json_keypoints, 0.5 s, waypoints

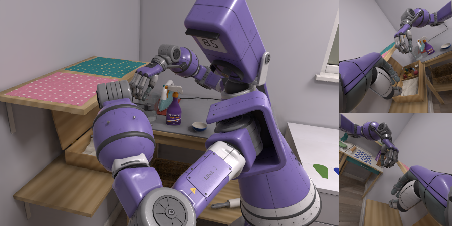R 401 -83 325, 17 38 -91, 33 85 42, 13, tips 15 33 124, 21 61 125, 4 60 125, -12 60 121. L 400 120 325, 19 -37 -91, -38 83 -41, 13, tips 15 -33 124, 21 -60 125, 4 -61 126, -13 -61 122. Base. Camera 93 818 676, 20 -90 -40, -97 -24 6
{"right": {"points": [380.4, -128.4, 434.3, 395.2, -96.6, 318.4, 406.0, -68.9, 331.9], "thumb": [14.8, 32.9, 124.4], "index": [20.8, 60.5, 125.1], "middle": [3.9, 60.5, 125.3], "ring": [-12.3, 60.5, 121.4]}, "left": {"points": [377.9, 164.1, 433.9, 394.3, 133.2, 318.0, 406.7, 106.3, 331.5], "thumb": [15.0, -33.0, 124.0], "index": [20.5, -60.3, 125.3], "middle": [4.0, -60.7, 125.5], "ring": [-12.6, -60.6, 122.0]}, "base": [0.0, 0.0, 0.000]}

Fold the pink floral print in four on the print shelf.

{"right": {"points": [381.6, -128.1, 500.3, 395.5, -96.2, 384.3, 406.4, -68.7, 397.8], "thumb": [14.7, 33.0, 124.4], "middle": [3.9, 60.4, 125.3], "ring": [-12.3, 60.2, 121.4]}, "left": {"points": [378.9, 164.6, 499.8, 394.8, 133.7, 383.8, 407.3, 106.7, 397.3], "thumb": [15.4, -32.3, 124.0], "middle": [4.1, -60.6, 125.4]}, "base": [0.1, -0.1, 0.000]}
